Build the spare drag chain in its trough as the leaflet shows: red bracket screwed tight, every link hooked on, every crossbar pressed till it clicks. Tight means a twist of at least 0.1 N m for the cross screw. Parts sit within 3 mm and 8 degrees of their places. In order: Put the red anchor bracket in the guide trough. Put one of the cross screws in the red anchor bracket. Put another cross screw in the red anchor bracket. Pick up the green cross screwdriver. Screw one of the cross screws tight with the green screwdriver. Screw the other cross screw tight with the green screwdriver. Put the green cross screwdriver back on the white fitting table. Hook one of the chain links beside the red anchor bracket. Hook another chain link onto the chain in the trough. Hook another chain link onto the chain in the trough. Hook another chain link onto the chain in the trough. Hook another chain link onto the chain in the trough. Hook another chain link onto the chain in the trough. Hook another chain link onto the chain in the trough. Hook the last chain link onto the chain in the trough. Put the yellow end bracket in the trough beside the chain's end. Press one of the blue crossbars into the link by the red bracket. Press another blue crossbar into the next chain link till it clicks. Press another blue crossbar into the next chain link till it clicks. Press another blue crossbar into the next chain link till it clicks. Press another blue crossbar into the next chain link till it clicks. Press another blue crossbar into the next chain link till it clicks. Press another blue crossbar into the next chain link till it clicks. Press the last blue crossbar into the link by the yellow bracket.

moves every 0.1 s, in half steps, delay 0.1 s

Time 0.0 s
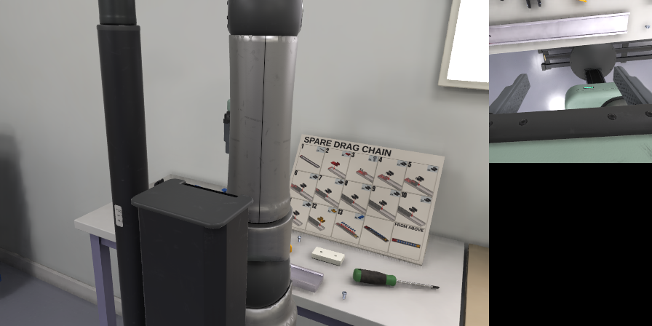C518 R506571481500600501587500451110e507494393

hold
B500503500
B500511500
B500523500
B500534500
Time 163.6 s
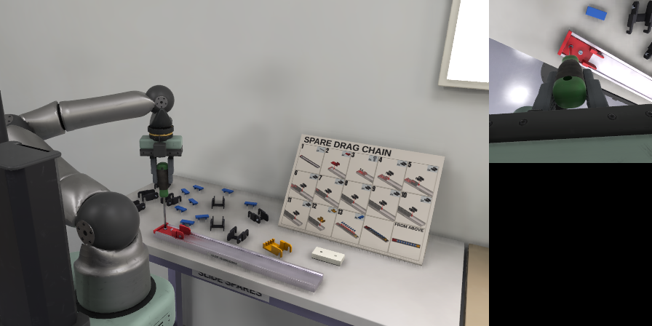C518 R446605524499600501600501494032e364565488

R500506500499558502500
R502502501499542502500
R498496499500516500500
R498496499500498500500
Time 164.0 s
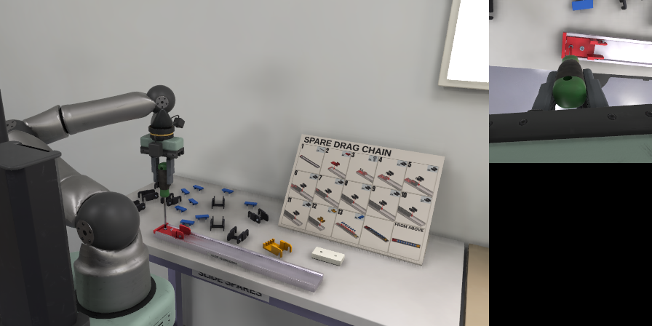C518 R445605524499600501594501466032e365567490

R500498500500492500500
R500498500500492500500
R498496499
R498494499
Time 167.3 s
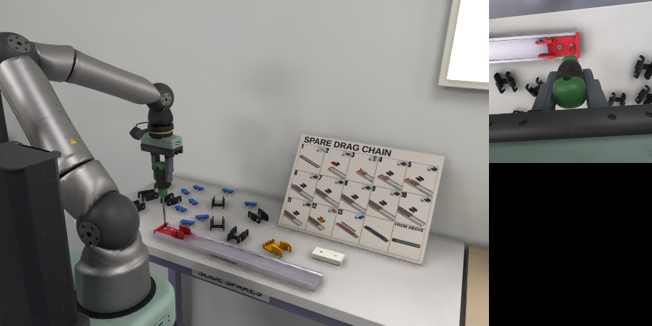C518 R446604524500600500406501533032e387514462

R499498502500412500500
R500500500500412500500
R499500502500412500500e546470480
R501498498502412501500e520486488
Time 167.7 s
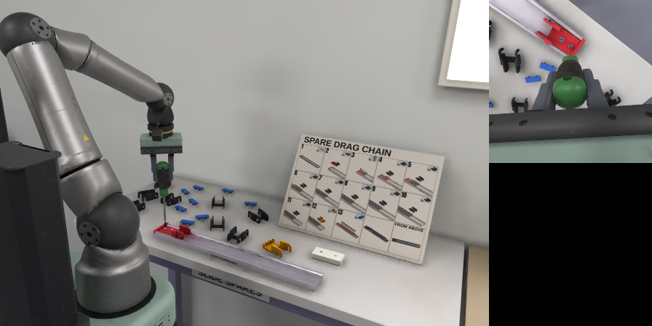C518 R445604524501600500409501458032e399506457

R497498501500412500500e503496495
R498500499500412500500e503498499
R500500500500412500500e505496498
R502500501500412500500e500500500
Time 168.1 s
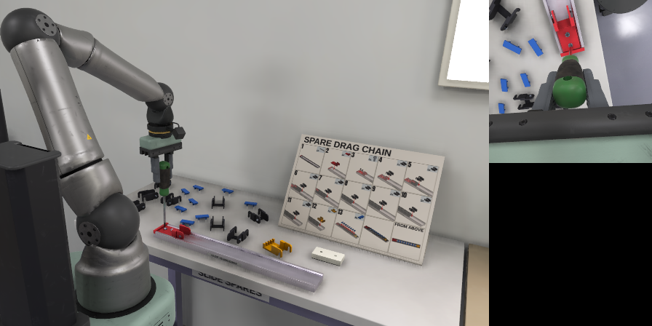C518 R445604524500600501455501410032e400505456

R502498501500432500500e489506503
R500498500500468500500
hold
hold
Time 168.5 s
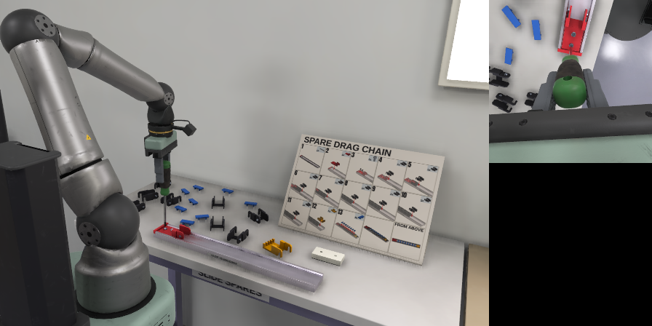C518 R445603524500600501477501403032e399506457

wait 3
R501500498
hold
R501500498
hold
hold
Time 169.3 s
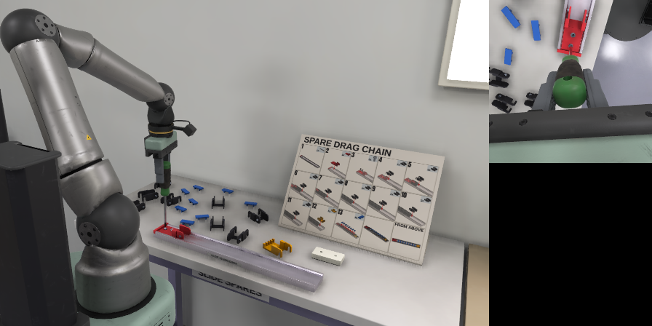C518 R445604524500600501477501403032e399506456

hold
hold
hold
hold
hold
R502500501
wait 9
R500502500
R499504502
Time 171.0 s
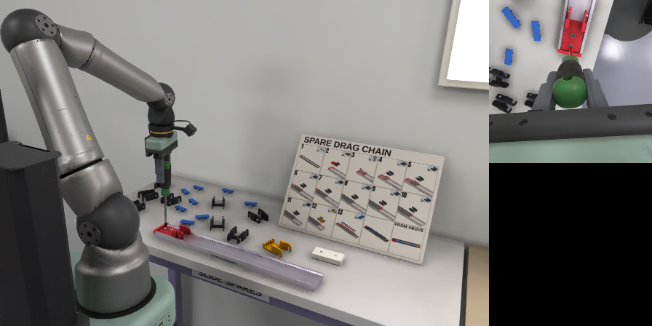C518 R446604524500600501477501403032e400506457

R499504502
R500502500
R500504500
R500504500
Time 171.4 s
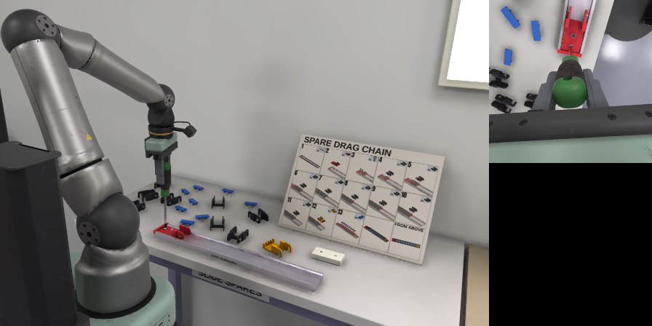C518 R445605524500600501477501403032e399506457

R500504500
R500504500
R502504501
hold
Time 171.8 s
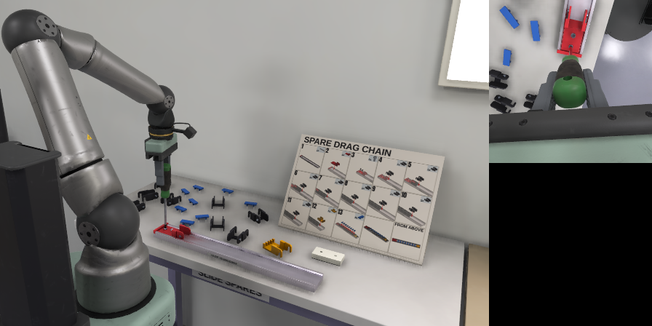C518 R445605524500600501477501403032e400506458

hold
R500504500
hold
R500506500
hold
R498506499501512498500
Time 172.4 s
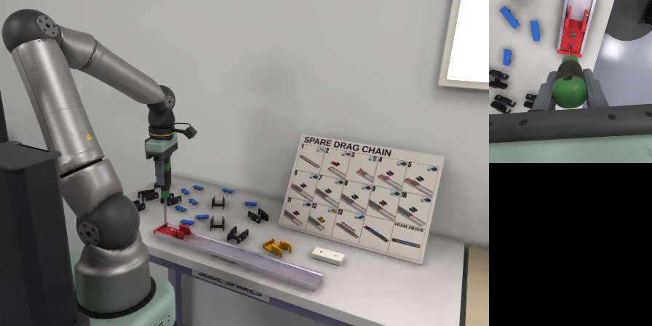C518 R445605524500600501477501403032e400506458

R498506499501536498500
R502506501500552500500
R500506500500556500500
R500506500500556500500
